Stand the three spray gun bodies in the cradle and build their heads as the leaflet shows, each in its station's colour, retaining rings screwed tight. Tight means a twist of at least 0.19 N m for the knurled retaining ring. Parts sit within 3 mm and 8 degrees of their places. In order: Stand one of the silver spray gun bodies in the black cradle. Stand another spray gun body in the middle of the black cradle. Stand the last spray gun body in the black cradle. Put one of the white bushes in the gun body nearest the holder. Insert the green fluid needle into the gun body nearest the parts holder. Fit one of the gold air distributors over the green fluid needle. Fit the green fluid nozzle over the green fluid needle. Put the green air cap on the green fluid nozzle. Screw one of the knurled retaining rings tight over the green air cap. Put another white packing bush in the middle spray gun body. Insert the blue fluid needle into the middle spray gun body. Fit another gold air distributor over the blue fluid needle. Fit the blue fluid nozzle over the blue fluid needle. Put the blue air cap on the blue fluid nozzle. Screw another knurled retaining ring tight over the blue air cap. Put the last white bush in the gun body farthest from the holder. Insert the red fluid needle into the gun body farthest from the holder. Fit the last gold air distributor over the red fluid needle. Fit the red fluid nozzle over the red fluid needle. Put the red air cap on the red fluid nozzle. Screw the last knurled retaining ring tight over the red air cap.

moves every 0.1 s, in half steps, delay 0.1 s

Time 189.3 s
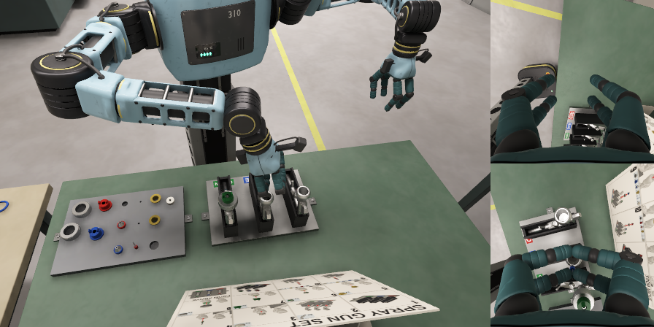C550 R521635346536593498493501400000t519494609i519507608m481508609r481492609e425574355 L603626416502600492531491405049t519533631i519467631m481467631r481533631e598578497

R496522498
hold
hold
hold
R497500500
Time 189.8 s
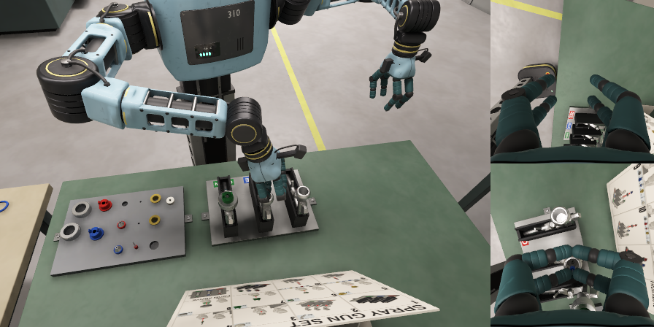C550 R522639346537593498493500400000t519494609i519507608m481508609r481492609e426576355 L603626416502600492531491405049t519533631i519467631m481467631r481533631e598578497

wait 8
R496498501
R494498500
hold
hold
hold
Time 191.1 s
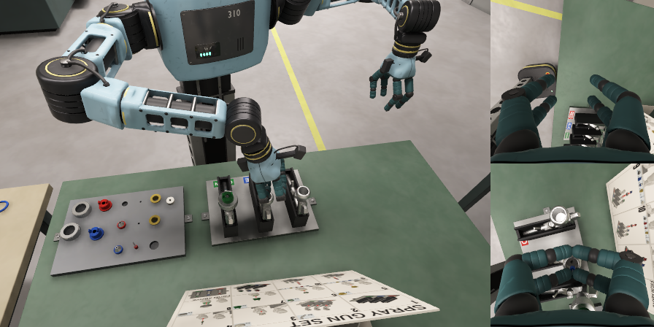C550 R522639345537593497493500400000t519494609i519507608m481508609r481492609e426576355 L603626416502600492531491405049t519533631i519467631m481467631r481533631e598578497

R499512501
R500524503
R500534503
R497534503
R497530503
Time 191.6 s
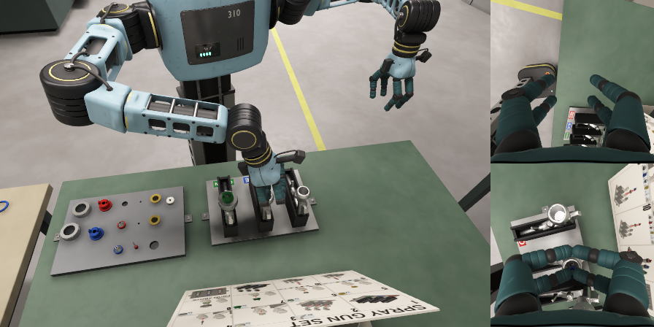C550 R522643345537593498493500400000t519494609i519507608m481508609r481492609e426578355 L603626416502600492531491405049t519533631i519467631m481467631r481533631e598578497

R497524503
hold
hold
hold
hold
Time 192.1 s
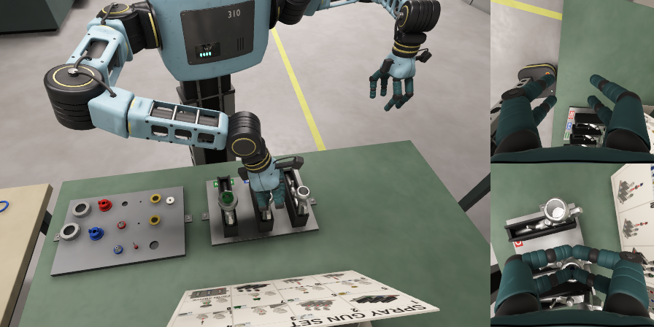C550 R522647346537593498493500400000t519494609i519507608m481508609r481492609e427580355 L603626416502600492531491405049t519533631i519467631m481467631r481533631e598578497

Rt500499500i500501500m500500499r500500499
Rt500493501i500507501m500506500r500494500
Rt500487500i500513501m500513500r500487500
Rt500485501i500514501m500514501r500486501
Rt500490500
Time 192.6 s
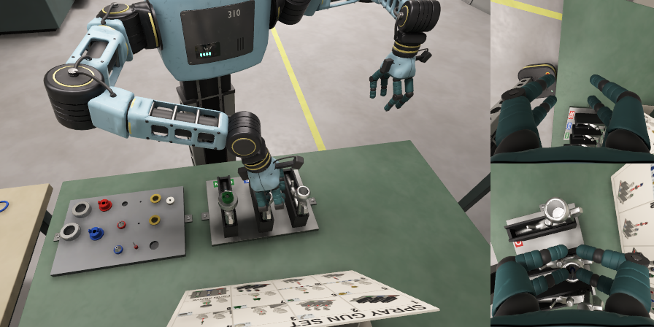C550 R522647346537593497493500400015t519485609i519515609m481515608r481485609e427580355 L603626416502600492531491405049t519533631i519467631m481467631r481533631e598578497

Rt500495500i500506500r500493501
Rr500497500
Rm500501500
R497492500
R497480500
R487460501
